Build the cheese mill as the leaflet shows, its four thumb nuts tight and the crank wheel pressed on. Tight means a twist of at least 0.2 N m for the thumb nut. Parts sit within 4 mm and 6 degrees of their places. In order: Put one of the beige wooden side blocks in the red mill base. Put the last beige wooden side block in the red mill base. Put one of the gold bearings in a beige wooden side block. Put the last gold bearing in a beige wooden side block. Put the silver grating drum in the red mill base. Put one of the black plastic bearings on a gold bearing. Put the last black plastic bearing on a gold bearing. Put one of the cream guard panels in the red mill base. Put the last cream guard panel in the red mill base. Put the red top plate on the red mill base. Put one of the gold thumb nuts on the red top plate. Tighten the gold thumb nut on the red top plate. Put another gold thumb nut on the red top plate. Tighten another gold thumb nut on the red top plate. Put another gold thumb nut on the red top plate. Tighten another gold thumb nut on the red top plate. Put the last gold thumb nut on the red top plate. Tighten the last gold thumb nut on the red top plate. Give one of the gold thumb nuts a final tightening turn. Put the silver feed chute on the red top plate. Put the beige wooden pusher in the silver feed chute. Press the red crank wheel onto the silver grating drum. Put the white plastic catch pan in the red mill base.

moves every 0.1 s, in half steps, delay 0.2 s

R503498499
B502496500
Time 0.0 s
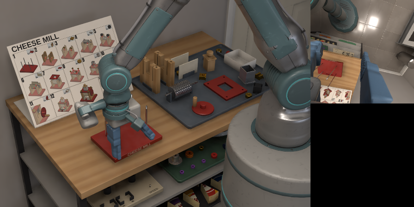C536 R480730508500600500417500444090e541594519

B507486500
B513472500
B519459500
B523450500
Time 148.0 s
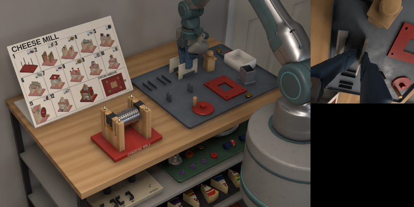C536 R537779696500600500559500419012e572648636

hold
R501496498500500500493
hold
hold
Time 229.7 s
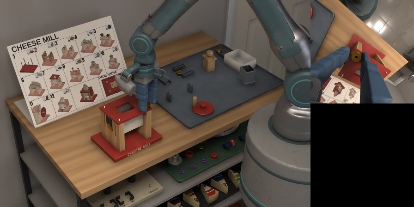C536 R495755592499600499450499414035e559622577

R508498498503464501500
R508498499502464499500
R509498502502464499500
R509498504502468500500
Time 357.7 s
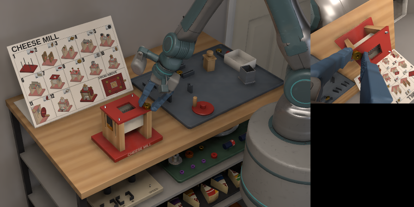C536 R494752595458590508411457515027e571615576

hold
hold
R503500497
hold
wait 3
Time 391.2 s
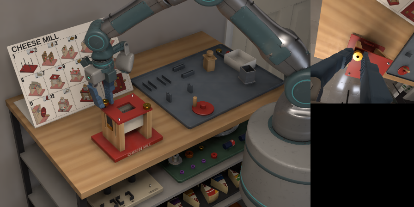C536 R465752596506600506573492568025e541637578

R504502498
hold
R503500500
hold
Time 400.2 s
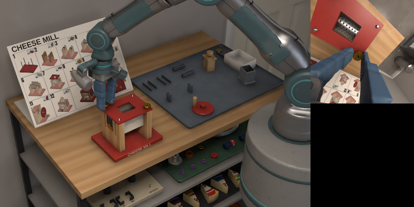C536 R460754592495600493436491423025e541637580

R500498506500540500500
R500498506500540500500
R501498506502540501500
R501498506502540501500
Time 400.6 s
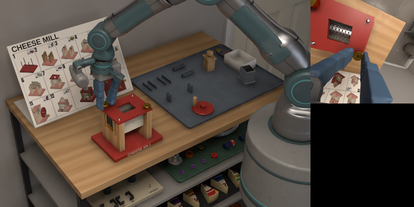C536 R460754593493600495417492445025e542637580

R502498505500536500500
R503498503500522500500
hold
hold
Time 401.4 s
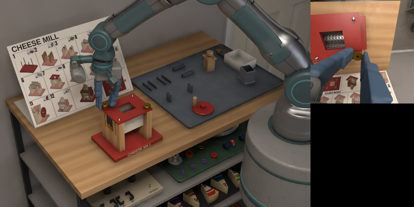C536 R459754595492600498402492482025e542636579

R504498506502554500500
R504498508500554500500
R507498507500554502500
R508498506500556502500
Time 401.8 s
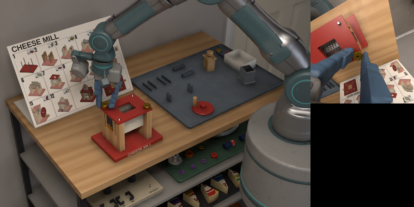C536 R459754596492600501403492521025e542636579

R508498506500556500500
R509498505500554500500
R509498504502554499500
R510498503502554499500
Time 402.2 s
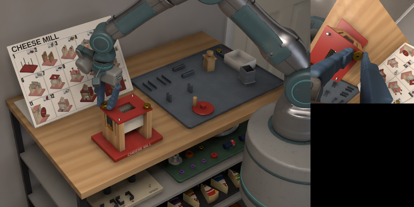C536 R460754597492600505419491557025e542636578

R510498505500554500500
R510498504500554500500
R510498503500554500500
R511498502500552500500
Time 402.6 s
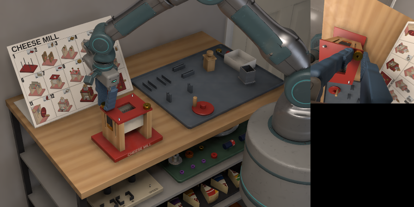C536 R461754598495600507447491584025e542636578

R508498502500534500500
hold
hold
hold
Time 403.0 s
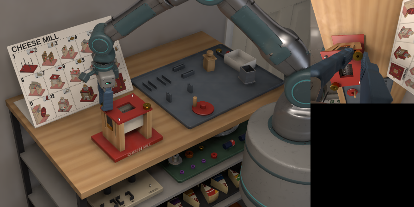C536 R462754598497600508470491595025e542636578

R502496499500500500500
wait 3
R502496499500500500515
R504496501500500500510
hold
R502498499
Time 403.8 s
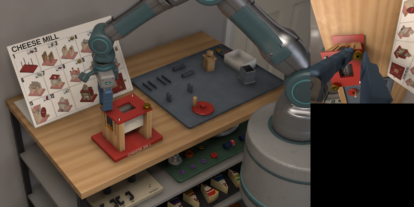C536 R462754598497600508470491595034e542636578

R502498499
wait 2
R501498502500498500500
R498498506500486500500
R495498503500458500500
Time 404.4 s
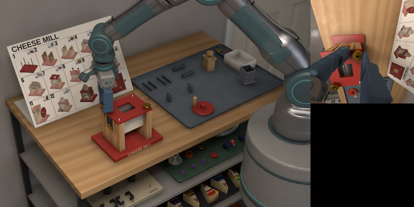C536 R462754598497600508470491595035e542636578

R492496498500434500500
R492496492500422500500
R494496491502420501500
R495498491502420501500
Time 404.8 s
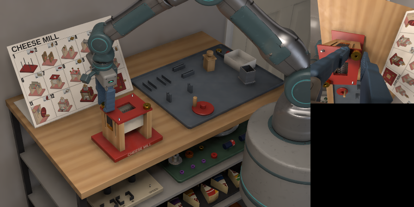C536 R460754598495600507440492580035e541637578

R495498488499422501500
R495496489498422501500
R499496489500420500500
R502496487500420500500
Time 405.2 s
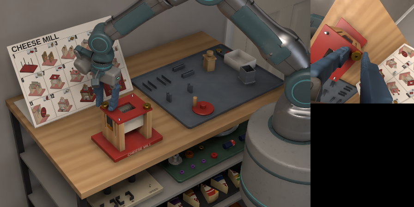C536 R459754596492600503407491534035e542637579

R502498486498422500500
R504498488498422502500
R505496489500420502500
R509494490499420502500
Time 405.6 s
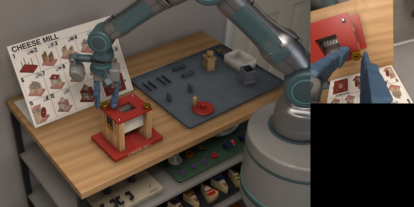C536 R458754594492600498403491478035e541637579

R509496489500422500500
R511498490500422500500
R510498490500420500500
R513498494500420500500
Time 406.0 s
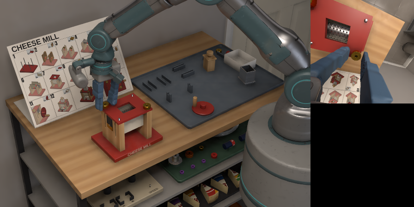C536 R459754592494600494430491429035e541637579

R514498496500422500500
R513498496498422501500
R516498497497420499500
R516498499500420498500
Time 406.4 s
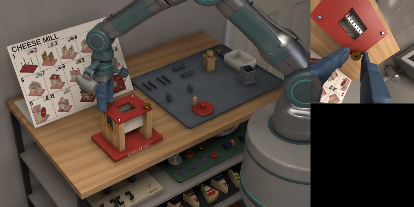C536 R461754590498600491480491402035e541638580

R516498502500422500500
R514498502500422500500
R515498504500422500500
R513498506500422500500
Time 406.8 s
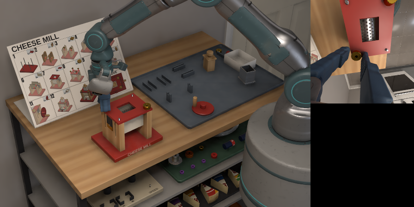C536 R464755590503600491536490407035e540639580

R512496507500420500500
R511496509500420500500
R509496510500422500500
R509498511500422500500
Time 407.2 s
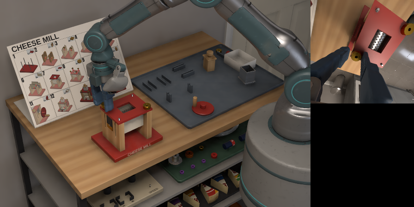C536 R466755592508600494581490442035e540639579

R507498510500422500500
R505496511502420499500
R502496512502420500500
R500496510500422500500
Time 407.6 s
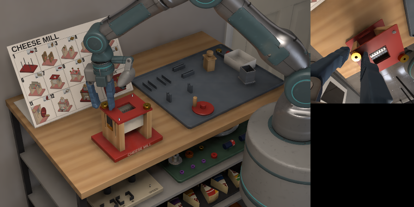C536 R467755594510599499599490495035e539639579

R497498508500422500500
R496498507500422500500
R495498507500432500500
R498498503502462501500
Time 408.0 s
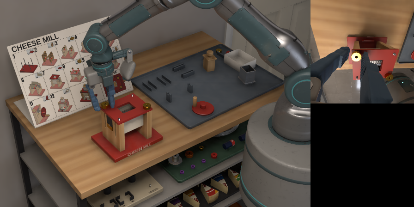C536 R466755596509599505586490550035e539639578

hold
hold
hold
hold
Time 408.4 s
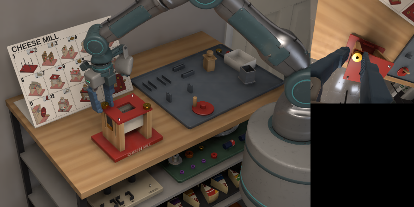C536 R465755597508599507572490569035e539639578

R501496499500500500491
hold
hold
hold
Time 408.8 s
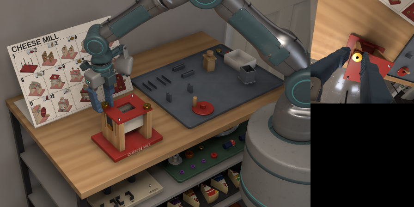C536 R465755597508599507572489569026e539639578

R501496499500500500490
R501496499500500500490
R501496499500500500490
hold
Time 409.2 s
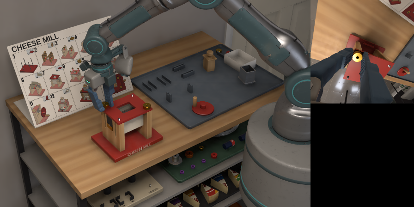C536 R465755597508599507572489569025e539639578

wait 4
R503496497500524500500
R505496494500548500500
R505496494500560500500
R504496493500560500500
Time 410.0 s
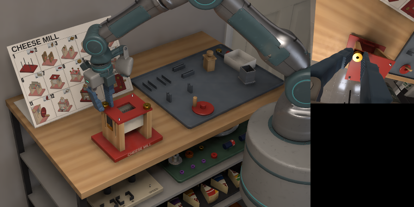C536 R466755596509599506582489556025e539639578

R504496493500560500500
R503496492500560500500
R502496492500560500500
R503496492500560500500
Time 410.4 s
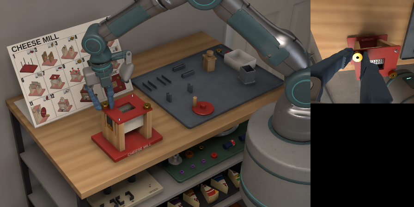C536 R466755595511599502598489517025e538640579

R502496492500562500500
R499494492500560500500
R498494492500560500500
R500494492501560502500
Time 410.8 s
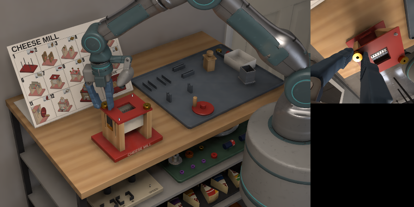C536 R466755594511599497596489475025e539640579

R499494492501560502500
R498494492500558500500
R497494492500558500500
R496494493500558500500
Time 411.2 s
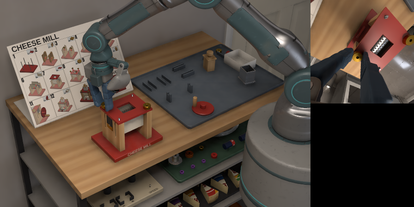C536 R465755592508599493577490437025e539640580

R494494495499560501500
R495494496499560502500
R495494497500558500500
R494494498500558500500
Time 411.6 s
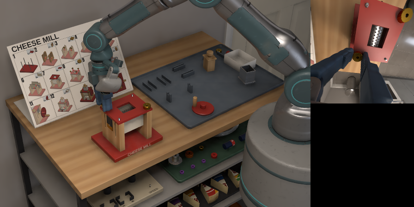C536 R464755591505599490543489410025e540639580

R494494498499558502500
R494494499500558502500
R494494499500558500500
R494494500500560500500
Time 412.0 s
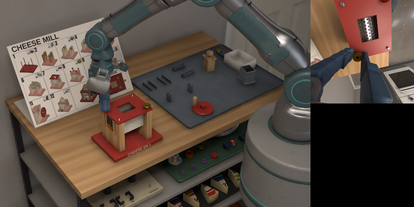C536 R462755591500599489502489401025e540638580

R494494501500560502500
R494494501500558502500
R494494502501558502500
R495494503500558500500
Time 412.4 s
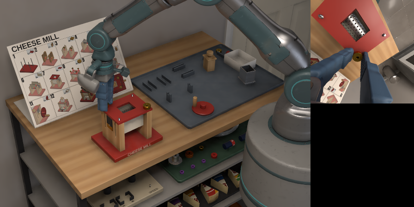C536 R461755592496599490460489409025e541638580

R495494503500558500500
R495494504500558500500
R496496504501558501500
R496496505502558501500
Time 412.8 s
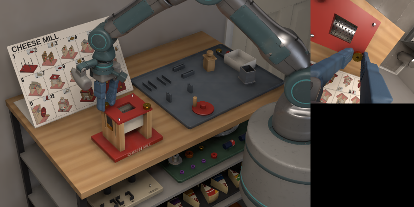C536 R460755592493599493426490433025e542637580

R497496505502560501500
R500496504499560502500
R500496506499558502500
R500496506500558500500
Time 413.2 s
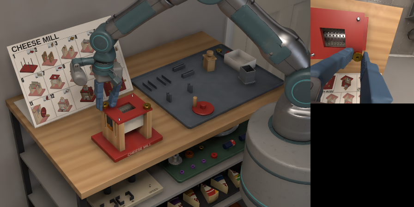C536 R459755594490599497405490470025e542636579

R503496507502558500500
R504496506502560500500
R504496506500560502500
R505496505500558502500
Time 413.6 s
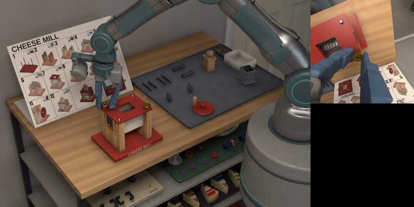C536 R459755595490599502401490512025e542636579

R505496505500558500500
R506496504500558500500
R507496505500560500500
R506496506500556500500
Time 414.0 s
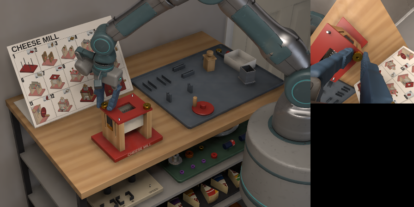C536 R460755597491599505415490552025e542636578

R505496503500544500500
R504496501500528500500
R504496501502520501500
R504496501502520501500
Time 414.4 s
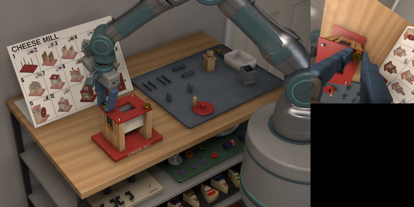C536 R461755597494599508436490576025e542636578

R504496501500520500500
R504496501500522500500
R506496501500534500500
R508496502500546500500
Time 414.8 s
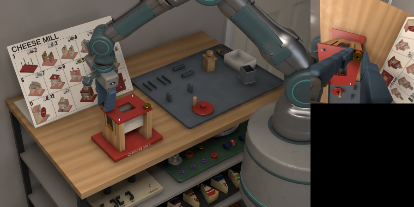C536 R461755598495599509448490585025e542636577

R506496501500534500500
R504496501
hold
hold
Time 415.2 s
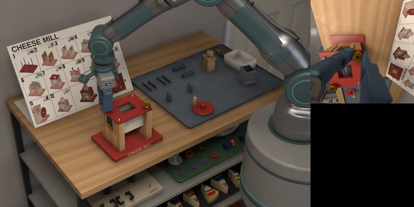C536 R462755598497599510468490594025e541637577

R502496501502500501514
R502496501500500500509
hold
hold
hold
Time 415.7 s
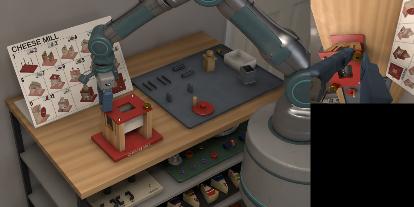C536 R462755598497599510468490594035e541637577

hold
R504496501
R501496504
R499496504502484501500
R494498500500452500500
